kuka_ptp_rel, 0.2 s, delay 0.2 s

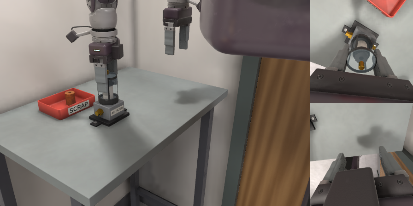R joints 37 29 38 109 0 4 -23, 291 -366 178, 0 0 -100, -24 -97 0, 80. L joints -43 74 17 47 0 42 -134, 439 -169 106, 0 0 -100, 5 -100 0, 54. Torso joints 927. Base. Camera 81 495 389, 28 -86 -42, -95 -32 1

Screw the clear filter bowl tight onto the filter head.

R: PTP_REL {A1 0.03, A2 -0.07, A3 0.03, A4 0.08, A5 0.04, A6 -0.07, A7 -0.07}
L: PTP_REL {A1 -0.04, A2 -0.21, A3 0.14, A4 0.20, A5 -0.02, A6 -0.16, A7 0.05}
L: GRIP(94.0)
